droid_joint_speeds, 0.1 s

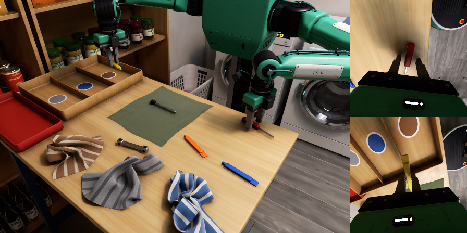R joints 102 45 -96 95 -82 92 -29, 619 -247 123, 0 -1 -100, -98 18 0, 15. L joints 79 66 -83 120 85 -90 -49, 487 323 21, 0 0 -100, -98 21 0, 42. Torso joints 552. Base. Camera 1194 588 551, -61 -54 -58, -66 75 -1

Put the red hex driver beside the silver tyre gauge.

[0.00, 0.00, 0.00, 0.00, 0.00, 0.00, 0.00, 0.89, -0.01, -0.01, -0.01, -0.01, -0.01, 0.01, 0.00, 0.62, 0.000, 0.000, 0.000, 0.00]
